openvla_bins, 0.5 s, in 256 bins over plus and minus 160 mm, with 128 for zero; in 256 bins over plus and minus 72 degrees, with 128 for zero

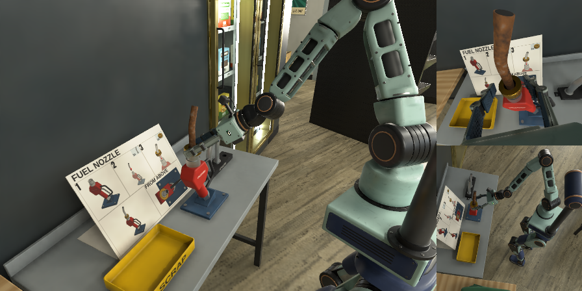R -77 4 914, -79 40 47, 28 -45 85, 73. Camera 720, 0 -88 -47

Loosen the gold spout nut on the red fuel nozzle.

125 127 127 128 189 161 134
